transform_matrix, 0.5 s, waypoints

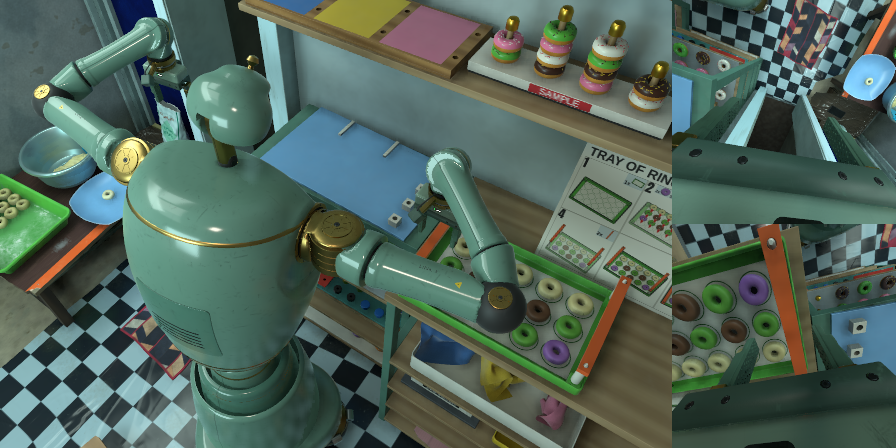R 326 -376 129, 1 0 -100, 13 99 0, 70. L 407 420 169, 0 0 -100, 1 100 0, 110. Base. Camera -446 -562 1105, 55 32 -77, 47 -88 -3
right matrix: -0.991 0.133 0.011 0.326 0.133 0.991 0.000 -0.376 -0.011 0.001 -1.000 0.129; gripper: 0.070
left matrix: -1.000 0.007 0.000 0.407 0.007 1.000 -0.003 0.420 -0.001 -0.003 -1.000 0.169; gripper: 0.110
base: 0.000 0.000 0.000

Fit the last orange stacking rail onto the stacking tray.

right matrix: -0.991 0.133 -0.001 0.265 0.133 0.991 -0.001 -0.423 0.001 -0.002 -1.000 0.170
left matrix: -1.000 0.007 0.001 0.406 0.007 1.000 -0.003 0.421 -0.001 -0.003 -1.000 0.169
